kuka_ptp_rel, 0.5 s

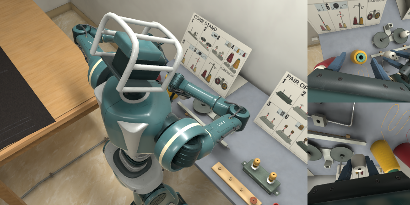R joints 68 0 -93 102 -136 86 78, 368 130 132, 38 19 -90, -44 90 1, 39. L joints 56 84 -65 133 -110 61 27, 393 277 204, 41 -21 -89, -44 -90 2, 75. Torso joints 477. Base. Camera -283 -577 1271, 35 52 -78, 79 -61 -6

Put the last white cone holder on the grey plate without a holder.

R: PTP_REL {A1 2.78, A2 10.78, A3 3.59, A4 1.95, A5 4.33, A6 -3.84, A7 -8.64}
R: GRIP(28.1)
L: PTP_REL {A1 -1.59, A2 0.51, A3 -0.99, A4 0.05, A5 0.74, A6 -3.88, A7 -6.73}
L: GRIP(92.3)
